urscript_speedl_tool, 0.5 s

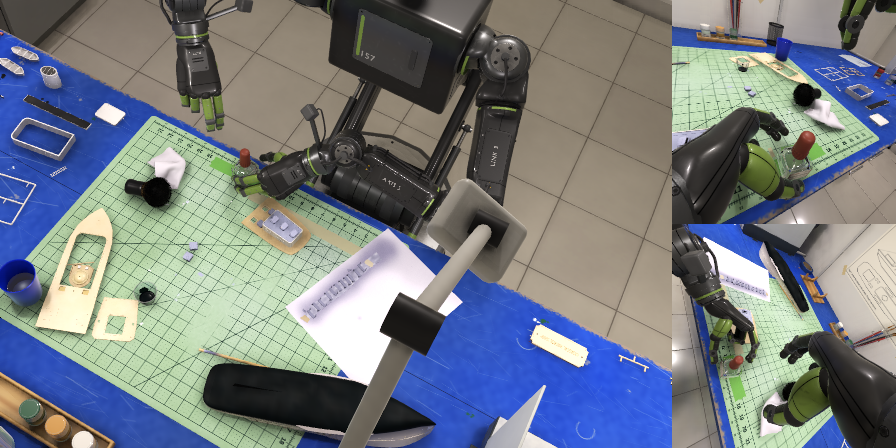R -145 1159 923, 0 100 0, 25 0 -97, 69, tips 15 5 124, 24 89 125, 6 89 125, -10 41 66, -22 39 59. L -66 1311 886, -60 64 48, 62 0 78, 65, tips 15 -7 125, 24 -87 126, 7 -87 126, -10 -40 66, -21 -39 59. Camera 2110, 7 86 50, 100 -8 0

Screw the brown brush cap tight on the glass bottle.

speedl(in_tool([0.000, 0.000, 0.000, 0.00, 0.00, 0.00]), a=5) # right
rq_move(71) # right
set_thumb([0.000, 0.000, 0.000]) # right
set_index([0.000, 0.000, 0.000]) # right
set_middle([0.000, 0.000, 0.000]) # right
set_ring([0.000, 0.000, 0.000]) # right
set_little([0.000, 0.000, 0.000]) # right
speedl(in_tool([0.014, -0.001, -0.124, 0.00, -0.04, -0.01]), a=5) # left
rq_move(69) # left
set_thumb([0.000, 0.003, -0.001]) # left
set_index([0.000, -0.004, 0.000]) # left
set_middle([0.001, -0.002, 0.000]) # left
set_ring([0.000, 0.000, 0.000]) # left
set_little([0.000, 0.000, 0.000]) # left
